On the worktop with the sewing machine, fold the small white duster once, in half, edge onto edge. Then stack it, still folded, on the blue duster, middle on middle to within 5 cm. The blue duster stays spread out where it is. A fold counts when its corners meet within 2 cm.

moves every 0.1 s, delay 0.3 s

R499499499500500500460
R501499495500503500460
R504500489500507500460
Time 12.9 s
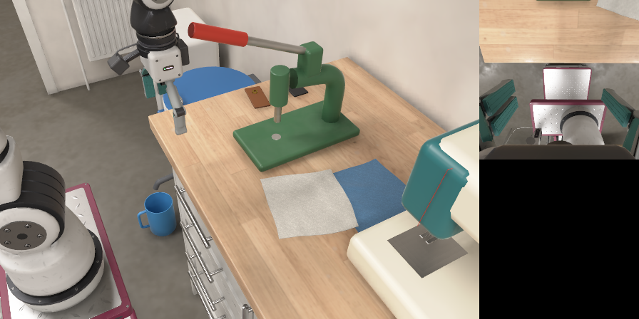C544 R464626413500600500545500411120e398536362

R508501482500511500460
R511502475500516500460
R513503472500518500467
R513503472500519500500
R514503473500519500500
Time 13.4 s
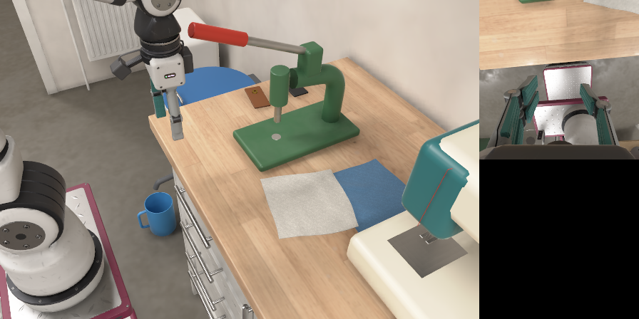C544 R467627407500600500533500406054e398536362

R515503475500519499500
R517504479499519499500
R519504481499519500500
R520504484500518500500
R520505487500518500500
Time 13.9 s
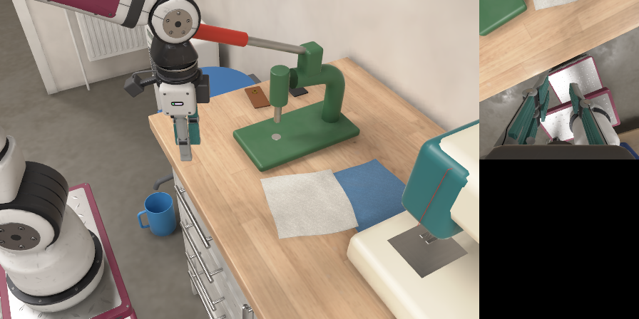C544 R476630392500600500494500400032e400536363

R522505491500519500500
R524506493499519499500
R524506495499519499500
R526506499500519500500
R527506501500518500500
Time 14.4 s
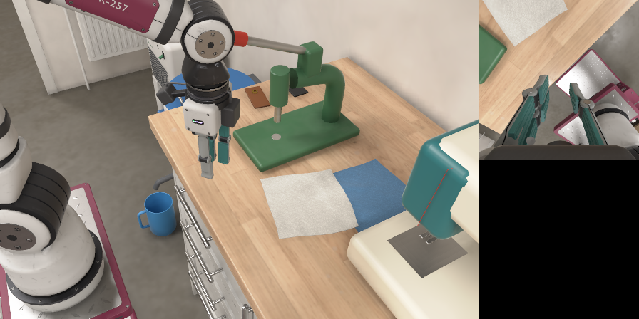C544 R487633386500600501462500407032e409535364

R528507503500518499500
R529507506500519499500
R530507506500519499500
R530507506500519499500
R529507506500518500500
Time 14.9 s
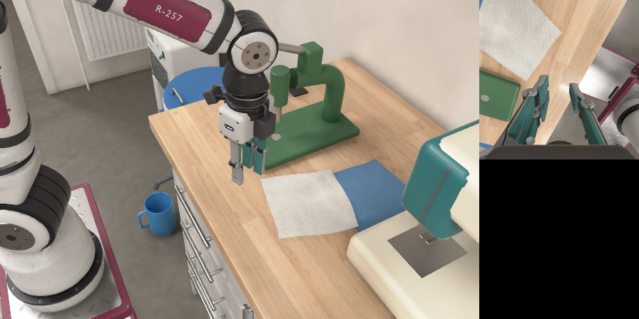C544 R504638387500600500430500429032e429536365

R529507506500518500500
R529507506500519499500
R529507507500519499500
R528507506500518499500
R523505505500515499500
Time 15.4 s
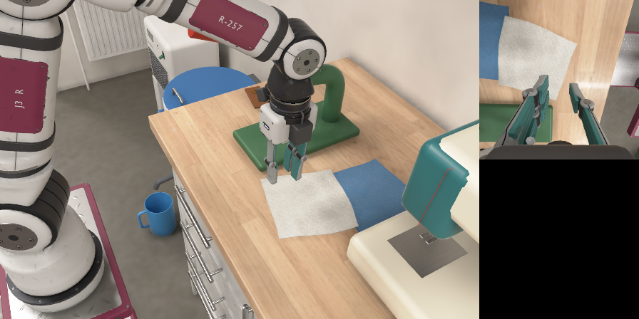C544 R519643390499600500411499455032e443540366

R516503503500510499500
R509501502500506499500
hold
hold
R499498499
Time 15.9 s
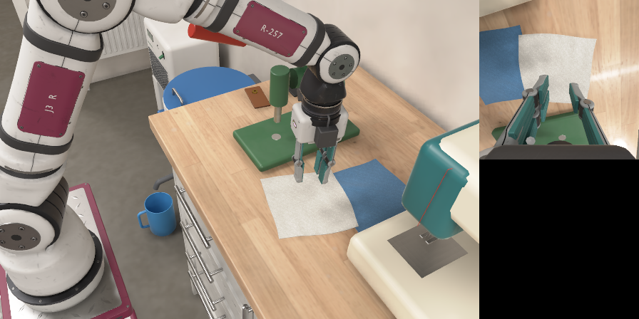C544 R531646393500600500402500480032e456546369

hold
R499498499
R499497499
R498496499
hold
R499498499
hold
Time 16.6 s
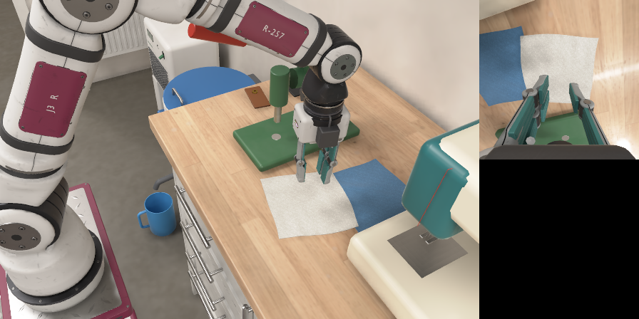C544 R532646393500600500402500482032e456546369

hold
R500499500
Re504497496
R499499500e506494496
Re506492498
Re506492500
Re506491499
